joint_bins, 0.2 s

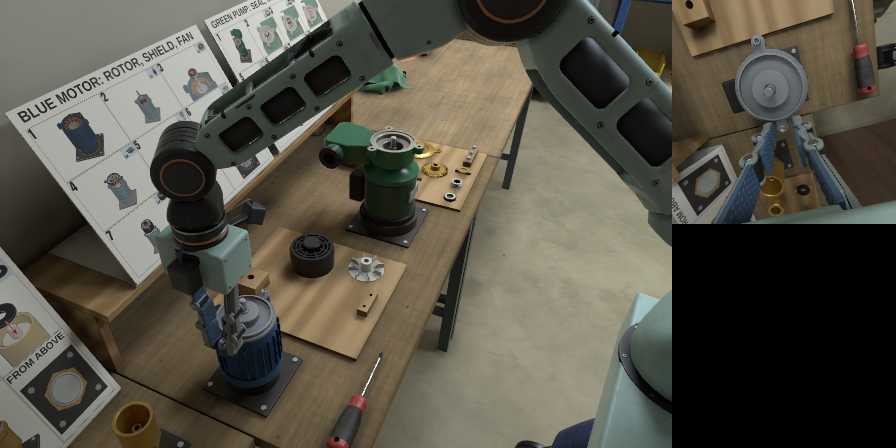R joints -2 46 30 84 -26 57 -59, 564 205 152, 1 0 -100, -99 -12 -1, 25. Torso joints 381. Camera 167 527 719, 43 -67 -61, -84 -54 -1

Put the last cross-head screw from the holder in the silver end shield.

128 128 128 128 128 128 128 53 128
